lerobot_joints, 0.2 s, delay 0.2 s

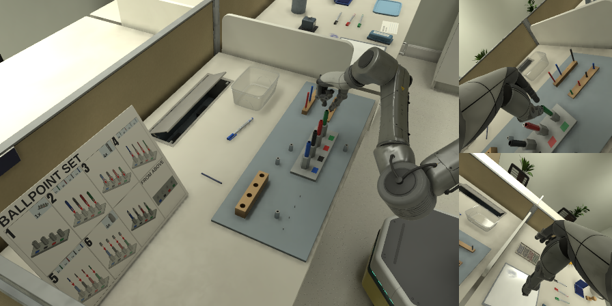R joints 64 76 -30 103 -105 89 -143, 604 -319 417, 0 0 -100, 100 0 0, 104, tips 9 -10 133, 25 112 135, 7 113 135, -11 113 131. L joints 35 41 -48 129 24 -83 53, 572 115 143, 5 -4 -100, -94 33 -6, 3, tips 16 -36 134, 17 -63 136, 7 -47 72, -10 -46 64. Torso joints 710. Base. Camera 394 1125 865, 33 -65 -69, -89 -46 1
{"right_j1.pos": 63.6, "right_j2.pos": 76.2, "right_j3.pos": -29.8, "right_j4.pos": 102.8, "right_j5.pos": -105.1, "right_j6.pos": 89.0, "right_j7.pos": -142.8, "right_grip.pos": 100, "right_thumb_x.pos": 8.8, "right_thumb_y.pos": -9.9, "right_thumb_z.pos": 133.1, "right_index_x.pos": 24.9, "right_index_y.pos": 112.2, "right_index_z.pos": 134.9, "right_middle_x.pos": 6.5, "right_middle_y.pos": 112.7, "right_middle_z.pos": 135.3, "right_ring_x.pos": -11.4, "right_ring_y.pos": 113.1, "right_ring_z.pos": 131.4, "left_j1.pos": 34.6, "left_j2.pos": 41.3, "left_j3.pos": -48.2, "left_j4.pos": 128.6, "left_j5.pos": 24.5, "left_j6.pos": -83.1, "left_j7.pos": 53.2, "left_grip.pos": 3, "left_thumb_x.pos": 16.2, "left_thumb_y.pos": -36.1, "left_thumb_z.pos": 134.2, "left_index_x.pos": 17.2, "left_index_y.pos": -62.8, "left_index_z.pos": 135.8, "left_middle_x.pos": 7.2, "left_middle_y.pos": -47.3, "left_middle_z.pos": 71.9, "left_ring_x.pos": -10.5, "left_ring_y.pos": -45.6, "left_ring_z.pos": 63.8, "t1.pos": 710.4, "forward.pos": 0.0, "left.pos": 0.0, "turn_left.pos": 0.0}

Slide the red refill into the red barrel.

{"right_j1.pos": 63.6, "right_j2.pos": 76.2, "right_j3.pos": -29.8, "right_j4.pos": 102.8, "right_j5.pos": -105.1, "right_j6.pos": 88.9, "right_j7.pos": -142.8, "right_grip.pos": 100, "right_thumb_x.pos": 8.8, "right_thumb_y.pos": -9.9, "right_thumb_z.pos": 133.1, "right_index_x.pos": 24.9, "right_index_y.pos": 112.2, "right_index_z.pos": 134.9, "right_middle_x.pos": 6.5, "right_middle_y.pos": 112.7, "right_middle_z.pos": 135.4, "right_ring_x.pos": -11.4, "right_ring_y.pos": 113.0, "right_ring_z.pos": 131.4, "left_j1.pos": 43.2, "left_j2.pos": 35.3, "left_j3.pos": -50.0, "left_j4.pos": 119.1, "left_j5.pos": 27.2, "left_j6.pos": -83.5, "left_j7.pos": 52.7, "left_grip.pos": 5, "left_thumb_x.pos": 15.5, "left_thumb_y.pos": -33.8, "left_thumb_z.pos": 134.2, "left_index_x.pos": 16.6, "left_index_y.pos": -66.3, "left_index_z.pos": 136.0, "left_middle_x.pos": 7.2, "left_middle_y.pos": -45.7, "left_middle_z.pos": 77.2, "left_ring_x.pos": -10.4, "left_ring_y.pos": -43.9, "left_ring_z.pos": 70.3, "t1.pos": 711.0, "forward.pos": 0.0, "left.pos": 0.0, "turn_left.pos": 0.0}
